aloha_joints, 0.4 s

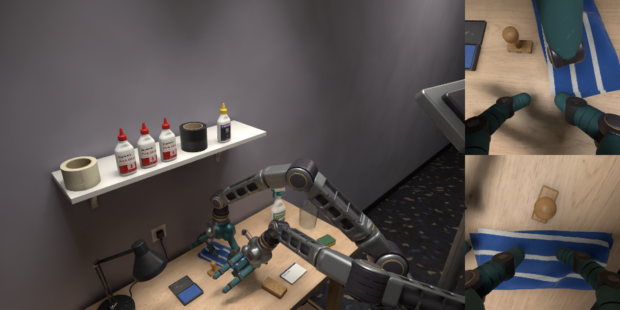R joints 50 27 -22 82 3 53 -1, 321 -893 934, 0 0 -100, 36 -93 0, 54, tips 0 -47 232, 37 164 206, 0 36 235, -37 164 206. L joints -48 86 51 70 -88 54 123, 318 -743 941, 21 -46 -86, -98 -13 -17, 41, tips 0 36 232, 37 -164 206, 0 -33 234, -37 -164 206. Torso joints 62. Camera 1111 103 2103, -60 -68 -42, -75 66 -1
[-0.829, 1.497, 0.893, 1.218, -1.534, 0.937, 2.148, 0.20, 0.000, 0.036, 0.232, 0.037, -0.164, 0.206, 0.000, -0.033, 0.234, -0.037, -0.164, 0.206, 0.872, 0.478, -0.383, 1.432, 0.053, 0.927, -0.014, 0.27, 0.000, -0.047, 0.232, 0.037, 0.164, 0.206, 0.000, 0.036, 0.235, -0.037, 0.164, 0.206, 0.062]

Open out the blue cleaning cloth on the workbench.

[-0.829, 1.498, 0.893, 1.218, -1.533, 0.937, 2.146, 0.20, 0.000, 0.036, 0.232, 0.037, -0.164, 0.207, 0.000, -0.033, 0.234, -0.037, -0.164, 0.207, 0.871, 0.479, -0.382, 1.433, 0.051, 0.927, -0.016, 0.24, 0.000, -0.042, 0.232, 0.037, 0.165, 0.206, 0.000, 0.035, 0.235, -0.037, 0.165, 0.206, 0.062]
